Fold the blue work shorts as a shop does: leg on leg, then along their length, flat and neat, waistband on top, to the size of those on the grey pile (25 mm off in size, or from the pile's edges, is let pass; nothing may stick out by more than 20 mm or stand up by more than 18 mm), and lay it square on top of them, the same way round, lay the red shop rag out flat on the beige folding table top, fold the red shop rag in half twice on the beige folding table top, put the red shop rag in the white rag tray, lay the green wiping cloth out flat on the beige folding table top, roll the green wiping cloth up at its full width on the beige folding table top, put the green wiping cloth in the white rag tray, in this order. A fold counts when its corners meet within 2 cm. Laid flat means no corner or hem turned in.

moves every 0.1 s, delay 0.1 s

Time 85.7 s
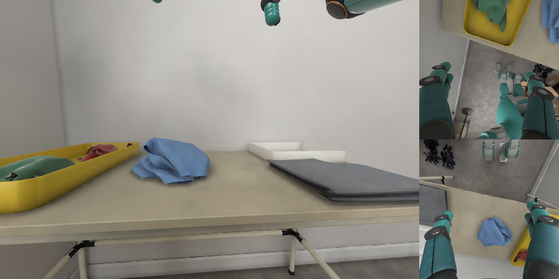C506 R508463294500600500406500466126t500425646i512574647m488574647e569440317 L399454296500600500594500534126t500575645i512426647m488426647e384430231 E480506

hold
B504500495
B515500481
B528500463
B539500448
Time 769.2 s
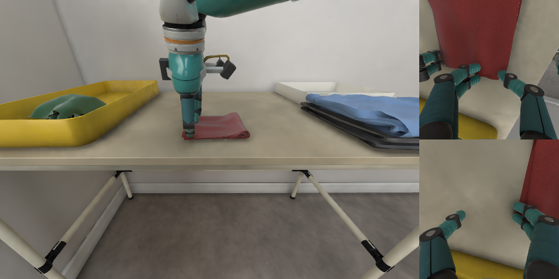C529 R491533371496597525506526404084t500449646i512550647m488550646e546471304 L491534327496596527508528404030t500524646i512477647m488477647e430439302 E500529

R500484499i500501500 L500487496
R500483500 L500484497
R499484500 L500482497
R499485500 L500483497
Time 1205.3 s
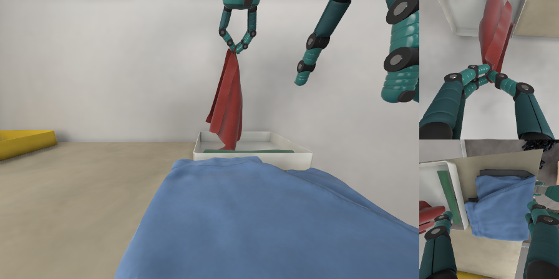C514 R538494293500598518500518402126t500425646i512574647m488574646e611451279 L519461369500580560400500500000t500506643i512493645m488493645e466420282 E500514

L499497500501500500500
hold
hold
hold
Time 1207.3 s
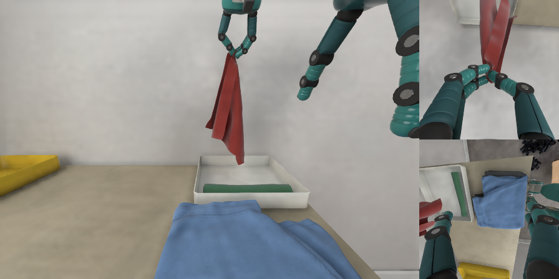C514 R539499293500598518500518402126t500425646i512574647m488574646e611452269 L518464369500579561400500499000t500506643i512493645m488493645e474433275 E500514

hold
hold
hold
hold
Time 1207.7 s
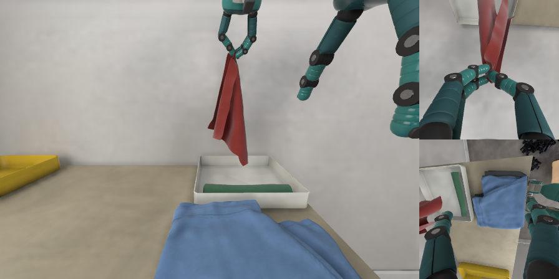C514 R539499294500598518500518402126t500425646i512574647m488574646e611452270 L519465369500579561400500499000t500506643i512493645m488493645e474433275 E500514

hold
hold
hold
hold
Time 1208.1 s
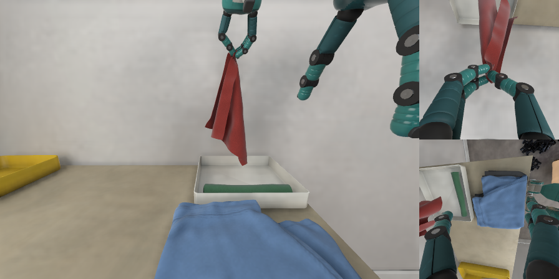C514 R539499294500598518500518402126t500425646i512574647m488574646e611452270 L519464369500579561400500499000t500506643i512493645m488493645e474433275 E500514

hold
hold
hold
hold
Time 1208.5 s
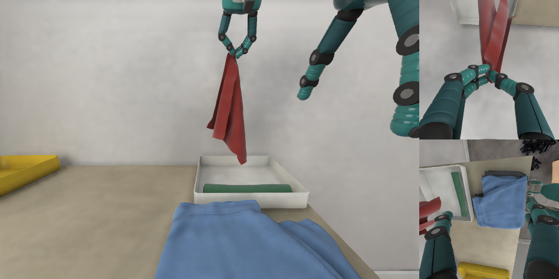C514 R539499293500598518500518402126t500425646i512574647m488574646e611452270 L519464369500579561400500499000t500506643i512493645m488493645e474433275 E500514

hold
hold
hold
hold
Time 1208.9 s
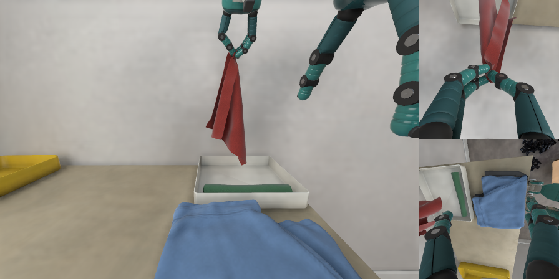C514 R539499293500598518500518402126t500425646i512574647m488574646e611452270 L519464369500579561400500499000t500506643i512493645m488493645e474433275 E500514

hold
hold
L498498498
L495495496500499499500
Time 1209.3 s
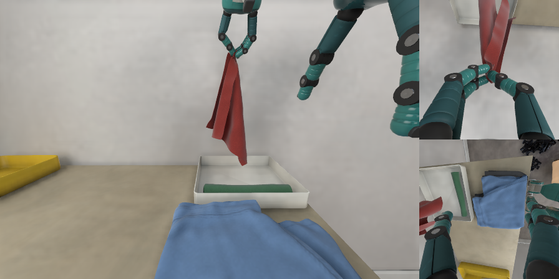C514 R539499293500598518500518402126t500425646i512574647m488574646e611452270 L519464369500579561400500499000t500506643i512493645m488493645e474433275 E500514

L491491495500498498500
L489490494500497498500
L489490494500497498500e486483494
Re500497498 L489491494500498497500
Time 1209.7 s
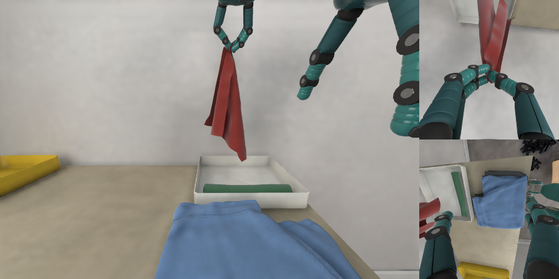C514 R539499294500598518500518402126t500425646i512574647m488574646e611452270 L515461367500579562400503496000t500506643i512493645m488493645e468427274 E500514

R500500500 L491493495500498498500
L494489495500498498500
L496504498
hold
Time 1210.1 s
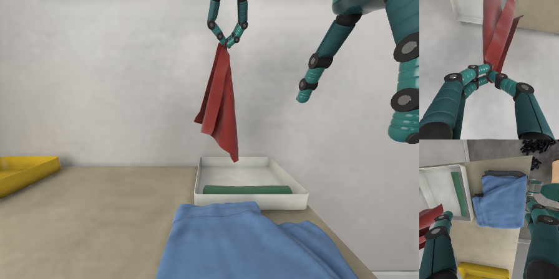C514 R538505293500598518500518402126t500425646i512574647m488574646e610456269 L511464365501579561400506493000t500506643i512493645m488493645e463427272 E500514

hold
hold
hold
hold
